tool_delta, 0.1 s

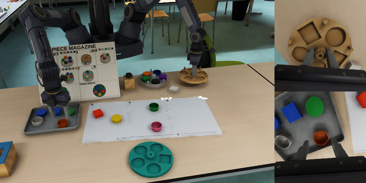R -369 656 865, 0 100 0, 98 0 -19, 59. L 310 660 1244, 0 100 0, -34 0 -94, 31. Base. Camera 722, -2 53 85, 100 3 0

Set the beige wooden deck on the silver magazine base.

R500500500 L492502472500500511494
